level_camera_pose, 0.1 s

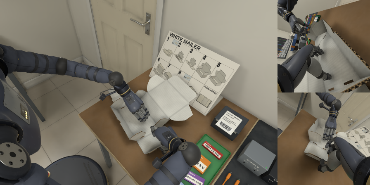R 86 706 341, -9 98 18, -43 -20 88, 29, tips 16 17 106, 16 79 108, 6 43 74, -10 40 66, -21 39 59. L 0 751 523, 34 93 15, -49 4 87, 83, tips 11 5 123, 18 -92 125, 4 -94 125, -13 -95 122, -28 -96 107. Base. Camera 1569, 1 75 67, 100 -1 0
R522677335491598518457480588029t500500500i500500500m500500500r500500500l500500500 L500688381534593515451504587083t500500500i500500500m500500500r500500500l500500500 B500500500

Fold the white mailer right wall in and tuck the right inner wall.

R525676332490598518457479588027t501502499l500500501 L500693382532594514451503587079t503495501i503498500m500501500l500499500
